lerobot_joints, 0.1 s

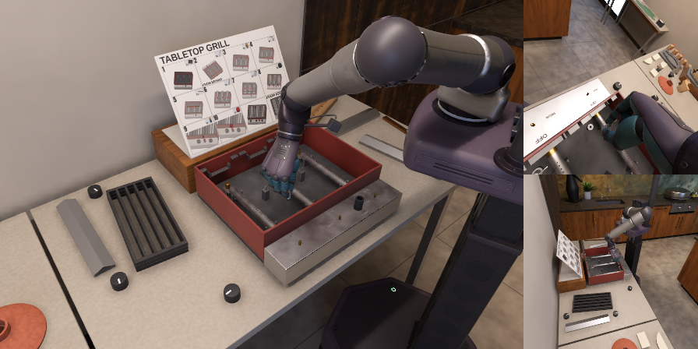R joints -68 72 -57 113 105 75 -138, 376 225 162, -5 -14 -99, -3 99 -14, 2, tips 15 33 124, 16 56 126, 7 44 67, -10 41 60, -21 41 54. Torso joints 868. Base. Camera 57 907 833, 39 -67 -64, -86 -51 1
{"j1.pos": -68.3, "j2.pos": 71.5, "j3.pos": -56.6, "j4.pos": 113.3, "j5.pos": 105.2, "j6.pos": 75.3, "j7.pos": -137.8, "grip.pos": 2, "thumb_x.pos": 15.0, "thumb_y.pos": 33.4, "thumb_z.pos": 123.7, "index_x.pos": 16.0, "index_y.pos": 56.3, "index_z.pos": 125.7, "middle_x.pos": 6.6, "middle_y.pos": 43.5, "middle_z.pos": 67.4, "ring_x.pos": -9.6, "ring_y.pos": 41.1, "ring_z.pos": 60.1, "little_x.pos": -21.1, "little_y.pos": 40.6, "little_z.pos": 53.9, "t1.pos": 867.6, "forward.pos": 0.0, "left.pos": 0.0, "turn_left.pos": 0.0}

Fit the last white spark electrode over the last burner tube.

{"j1.pos": -68.1, "j2.pos": 74.2, "j3.pos": -53.8, "j4.pos": 111.6, "j5.pos": 107.7, "j6.pos": 73.3, "j7.pos": -139.0, "grip.pos": 0, "thumb_x.pos": 15.5, "thumb_y.pos": 38.0, "thumb_z.pos": 122.6, "index_x.pos": 16.4, "index_y.pos": 51.2, "index_z.pos": 124.2, "middle_x.pos": 6.6, "middle_y.pos": 43.5, "middle_z.pos": 67.2, "ring_x.pos": -9.6, "ring_y.pos": 41.3, "ring_z.pos": 60.2, "little_x.pos": -20.9, "little_y.pos": 40.6, "little_z.pos": 53.7, "t1.pos": 867.2, "forward.pos": 0.0, "left.pos": 0.3, "turn_left.pos": 0.0}
